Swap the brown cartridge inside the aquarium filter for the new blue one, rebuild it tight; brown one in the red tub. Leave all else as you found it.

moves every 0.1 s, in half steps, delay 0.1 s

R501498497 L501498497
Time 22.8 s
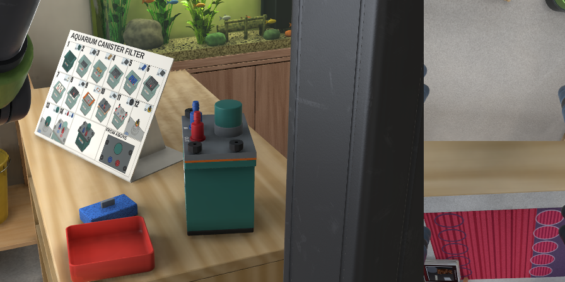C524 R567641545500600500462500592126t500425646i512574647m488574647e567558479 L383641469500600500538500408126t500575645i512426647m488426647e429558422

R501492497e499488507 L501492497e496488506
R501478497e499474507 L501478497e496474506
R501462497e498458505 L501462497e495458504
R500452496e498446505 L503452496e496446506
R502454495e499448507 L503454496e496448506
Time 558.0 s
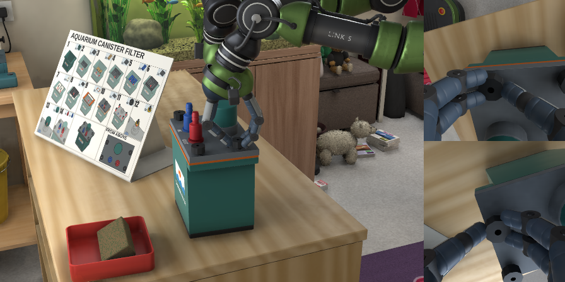C524 R500616555495599488501488401013t500485643i512515645m488516645e592556572 L509616512513599504401513504012t500515642i512485645m488485645e610565490

hold
Rt500524488i500480491m500482492
Rt500516493i500487495m500488496 Lt500474485i500523489m500522489
R494478496498498505500t500506498i500495499m500496499 L503498501500498500500t500491496i500508497m500508497
R494478496498494505500t500499500i500501500m500501500 L503498501500494500500t500501500i500499500m500499500
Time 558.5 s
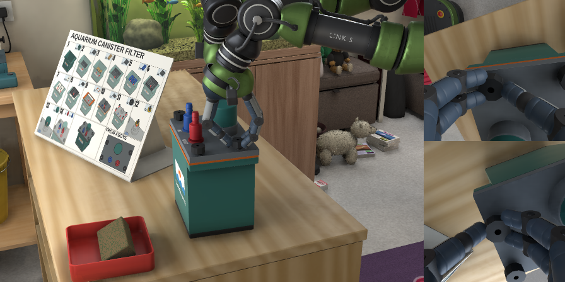C524 R500616555495599488500488401014t500485644i512515646m488516646e592556572 L509616512513599504401513505013t500515642i512484645m488485645e610565489

R494480496498482505500t500498500i500502500m500502500 L504500500500482500500t500502500i500498500m500498500
R494484496498464505500t500497500i500503500m500503500 L504500500500466500500t500503500i500497500m500498500
R495488498500432504500t500497500i500503500m500504500 L506500499500434500500t500503500i500497500m500497500
R497492499500402504500t500493500i500507500m500506500 L506500499500404500500t500503500
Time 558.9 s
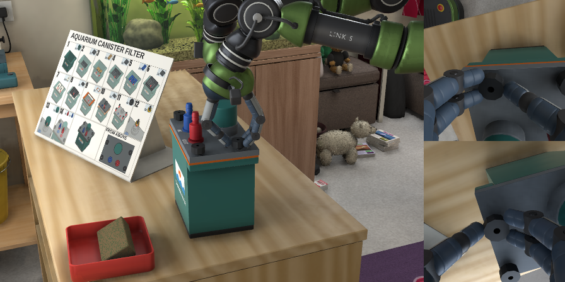C524 R500615555497599487516487402021t500481644i512518646m488519646e593557573 L509615512512599506401513489020t500518643i512481645m488481645e610565490

R497496499501380502500t500492501 L507500497498380501500i500498500
R498500501501370502500t500495501 L507502497498370501500i500499500
R500504500500368500500 L505502497496366502500
R502506499500366500500 L506502499496366502500
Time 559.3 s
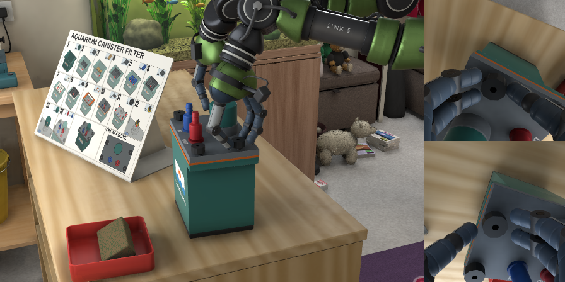C524 R500615555506599488574487434033t500474645i512524646m488524646e598561575 L510616512506599513430513430024t500521643i512479645m488480645e608564493

R504506498501366502500 L504498500496366502500t500501501i500498500m500498500
R501504497499372503500 L504494498498372501500t500502502m500497501
R502502499500408504500 L504494498498406501500t500502502
R500500500499448503500 Lt500502501i500498501
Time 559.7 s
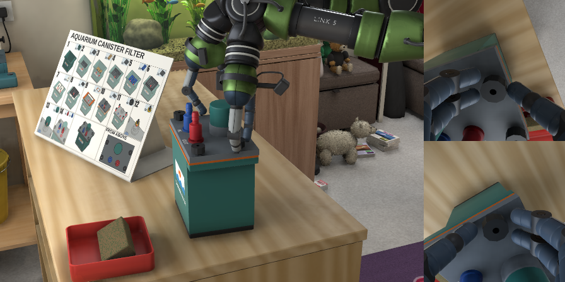C524 R499615555513599494599487496033t500474645i512525646m488524646e600562578 L511616512497599512491512401028t500522644i512478645m488477646e602560496

L498490501499480503500t500502501m500498500
Lt500503501i500498501
L498492501
hold
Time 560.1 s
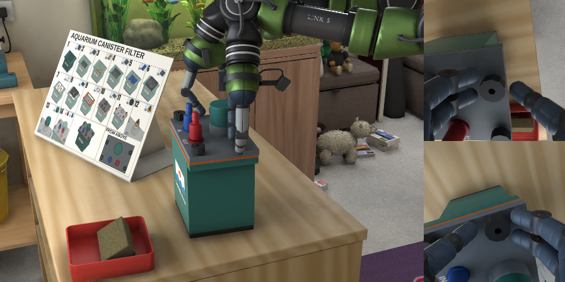C524 R499615555513599495599488505033t500474645i512525646m488524646e600562579 L510616512496599511500511401032t500525645i512476646m488476646e601559496

R504500500t500508500i500492500m500493500 Lt500495500i500505500m500508500
R506500499t500504499i500497500m500498500 Lm500509500
R506500499500504500500t500518493i500486496m500487496 L500496500501504502500t500495500m500504500
R504500500500508500500t500504500i500496500m500496500 L500496500501510502500t500495500i500505500m500504500
R504500500500518500500i500497501m500497501 L502496499501520502500t500495500i500505500m500503500
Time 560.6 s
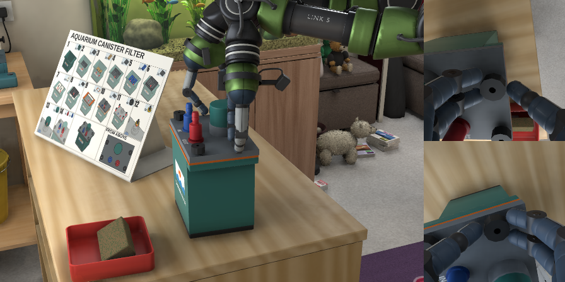C524 R499615555513599495599488504021t500481644i512519646m488520646e600563579 L510615512496599512500512401022t500521645i512480646m488482646e601559496

R504498500501530502500t500506499i500495499m500496500 L502498499501532502500t500496498i500503499m500503499
R505500502500554500500t500524487i500481491m500481492 L503500501500554500500t500483492i500512495m500513495
R505502502500584500500t500536475i500471484m500471484 L501502502500584500500t500472484i500521490m500522490
R506500504500610500500t500531481i500476488m500476488 L501500502500608500500t500472485i500521491m500522490
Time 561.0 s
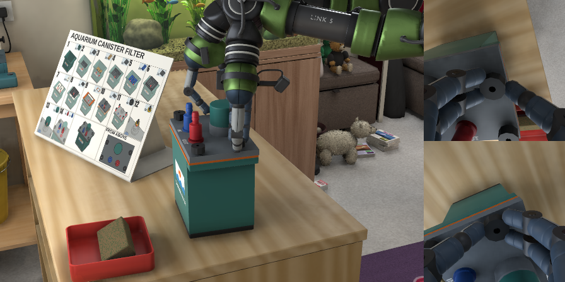C524 R499615555511599493598488485014t500484643i512515645m488516645e600563578 L510616512498599513480512403015t500517644i512484646m488485646e603561495

R508496503501624502500t500533480i500472487m500473487 L501500502501622502500t500472485i500522491m500522490
R507492501501628502500t500534478i500470485m500471485 L502498504501628502500t500471484i500523490m500523489
R506488499500630504500t500535477m500470485 L502500504501630502500
R504486498500630504500 L503500505501630502500
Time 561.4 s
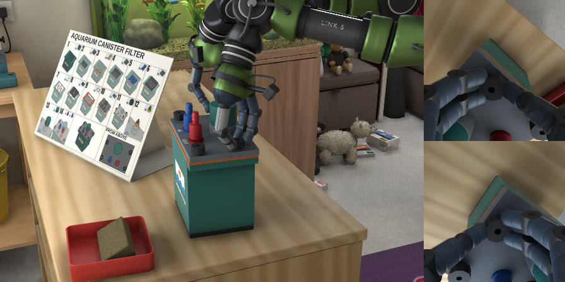C524 R500616555505599487568487428012t500486642i512515645m488515645e598561575 L510616512508599511425513435013t500516644i512485645m488486645e608564492

R501480497498632505500t500534478m500471485 L503500505501630502500
R498478496498610505500i500471485 L503498505501610502500t500472485i500522490m500522490
R497478495501572506500 L502498504501572502500
R496478495
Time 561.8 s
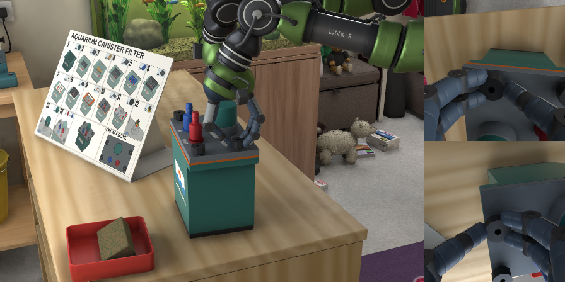C524 R500616556497599486515487402012t500486642i512515645m488515645e594557573 L509616512513599505401513490013t500516644i512485645m488486645e610565490

L504498503503512501500t500473486i500521490
R494478496498504505500t500533479i500472486
Lt500474487m500521490
hold
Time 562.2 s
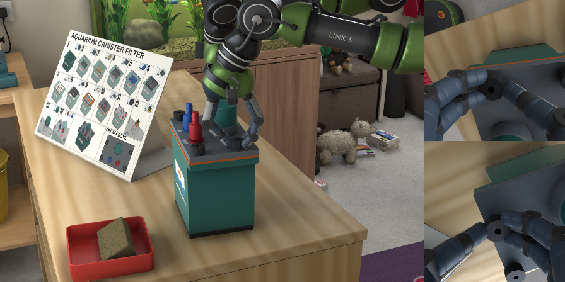C524 R500616555495599488500488401012t500486642i512515645m488515645e592556572 L509616512513599504401513505013t500515644i512485646m488486645e610565489

Rt500526486i500478490m500478490 Lt500481491i500516493m500516493
R494478496498496505500t500509496i500492497m500492497 L504500500500498500500t500493497i500506498m500506498
R494478496498492505500t500499500i500501500m500501500 L504500500500494500500t500501500i500499500m500499500
R494480496498480505500t500498500i500502500m500502500 L504498498500482500500t500502500i500498500m500498500
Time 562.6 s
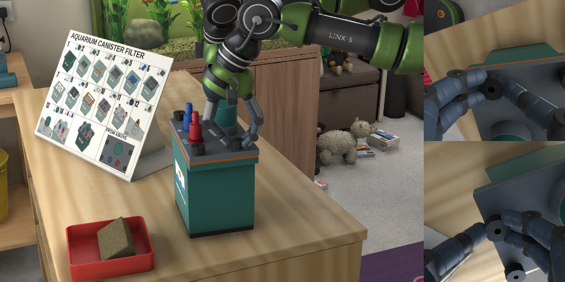C524 R500616555495599488501488401015t500484643i512516645m488516645e592556572 L509616512513599504401513504015t500517644i512484646m488484646e610565489

R495484498498464505500t500498500i500503500m500503500 L504498498500464500500t500503500i500497500m500497500
R495488498498432505500t500497500i500503500m500504500 L505500497498432501500t500503500i500496500m500497500
R495492498500402504500t500493501i500507500m500506500 L505500497498402501500t500507501i500493500m500493500
R496496497499380503500t500491502i500506501m500507501 L505502497498382501500m500493500
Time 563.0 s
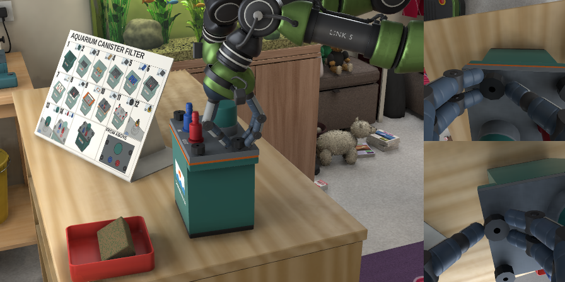C524 R500615555499599486530487405023t500480643i512520646m488521646e595558573 L510615512512599508404513475024t500521644i512479646m488480646e610565490

R497498499501370502500t500494502m500504501 L505500497498372501500
R501504502501368502500 L505500497498368501500i500498501
R501506502501366502500 L505500497496366502500t500501501
R503506501501366502500i500501500 L504498500496366502500
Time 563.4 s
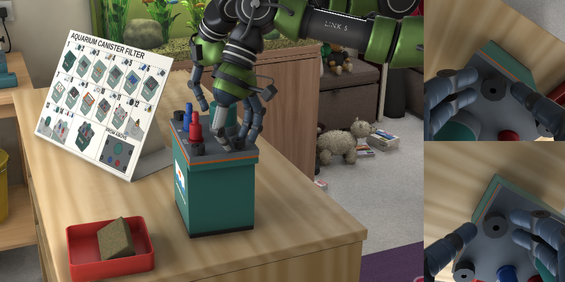C524 R500615555508599489585487449033t500474645i512524646m488525646e599561576 L510615512504599514444513418033t500525645i512475647m488475646e606563493

R502502499501374502500 L504494500496372502500
R502500499499408503500 L504494498497406504500
R502500499499448503500
hold
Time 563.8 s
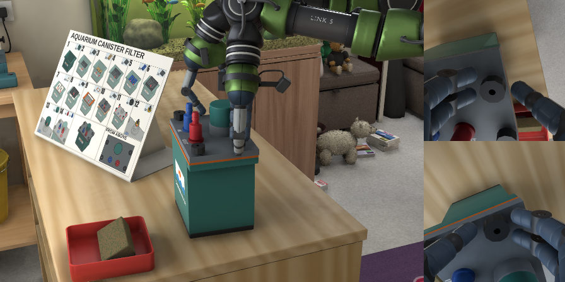C524 R499615555513599495599488502034t500474645i512525646m488525647e600562579 L510616512496599511497511401034t500526646i512475647m488475646e602560496

L498492501501494502500
hold
hold
hold
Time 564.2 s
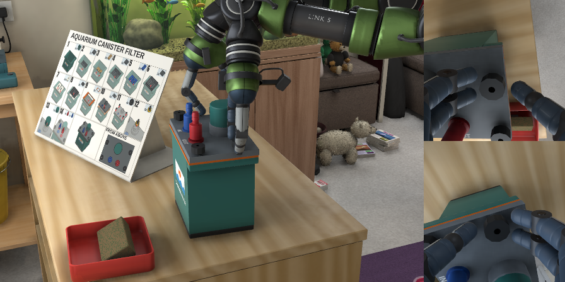C524 R499615555512599495599488505034t500474645i512525646m488525647e600563579 L510615512495599512500512401034t500526646i512475647m488475646e601559496

Rt500508500i500492500m500492500 Lt500494500i500506500m500507501
R504500498500502500500t500504499i500497499m500497499 L503496501501504502500m500510501
R504500498500506500500t500518494i500486496m500486496 L503496501501508502500t500494500i500506500
R504500498500512500500t500504500i500496500m500495500 L503498501501514502500t500494500i500506500
R504500500500524500500m500497501 L502498499500524500500t500495499i500504499m500504499
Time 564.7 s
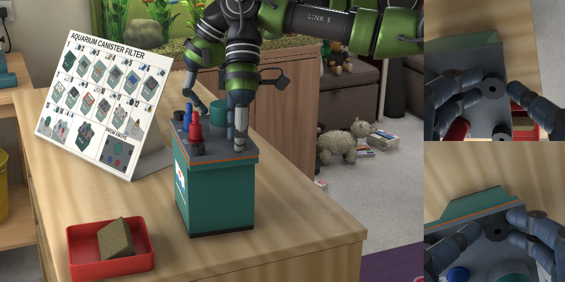C524 R499615555512599495599488504021t500481644i512519645m488519646e600563579 L510615512496599512499512401022t500520646i512480647m488482647e601559496

R505500502500540500500t500507498i500495499m500494498 L502500499500540500500t500487495i500510497m500510496
R505502502500570500500t500524487i500482492m500481491 L500502500500570500500t500487494i500509496m500511495
R505502502500598500500t500536475i500472485m500471484 L500502500500596500500t500489495i500508497m500510496
R505498502501618502500t500533479i500475487m500474487 L500500500500618500500t500488495i500509497m500511496
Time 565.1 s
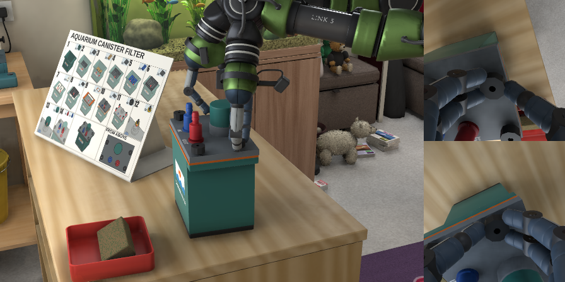C524 R499615555511599492598487485015t500484644i512516645m488516645e600563578 L510615512498599513480512403015t500517645i512484646m488485647e603561495

R507494501501626502500t500534479i500472487m500471486 L500500500501626502500t500486495i500510497m500512496
R504490500501630502500t500535477i500471485m500469484 L501500502501630502500t500484494i500511496m500513495
R504488498499630503500i500470485 L501500502501630502500t500483493i500513496m500514495
R501484497500630504500i500471485 L502500504501630502500t500485494i500511496m500513495
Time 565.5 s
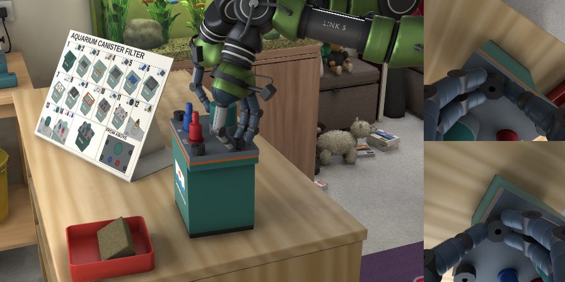C524 R500616556504599486562487422012t500486642i512515645m488516645e597560575 L510615512509599511419513443015t500517645i512484646m488485646e609564492

R497480495499624507500 L502500504501622502500t500483493i500512496m500514495
R497478495501592506500 L502500504501590502500t500486495i500510497m500512496
Lt500484494i500511496m500513495
R493478495t500534478m500470485 Lt500487495i500510496m500511496
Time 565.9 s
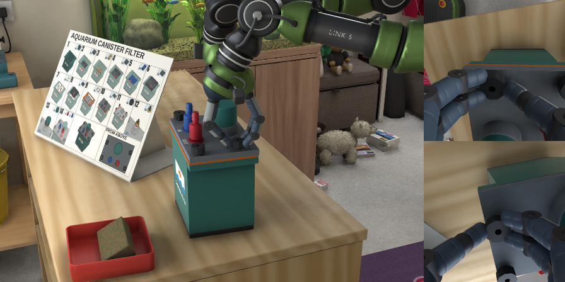C524 R500616556495599488505488401012t500486642i512515645m488516645e592556572 L509615512513599504401513500014t500516645i512484646m488485647e610565490

Lt500488496
Lt500489496i500509497m500510496
hold
Rt500518491i500485494m500484494 Lt500494498i500504498m500505498
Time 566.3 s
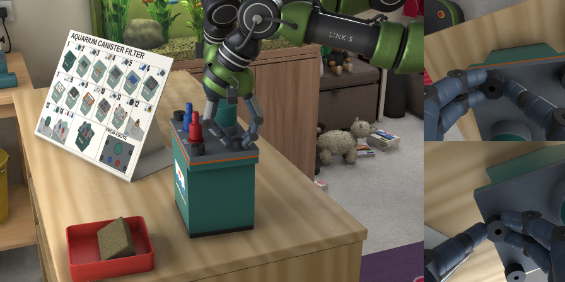C524 R500616556495599488500488401012t500486642i512515645m488516645e592556572 L509615512513599504401513505015t500516645i512484646m488485647e610565489

R493480495496498506500t500501500i500499500m500499500 L504502498500498500500t500499500i500501500m500501500
R494480496498488505500t500499500i500501500m500501500 L504502498500490500500t500501500i500499500m500499500
R494482496498476505500t500498500i500503500m500503500 L504502498500476500500t500503500i500498500m500498500
R495486498500448504500t500498500i500503500m500504500 L504502498500450500500t500504500i500496500m500497500
R496490497500416504500t500497500i500503500m500504500 L505502497500416500500t500508500i500492500m500491500
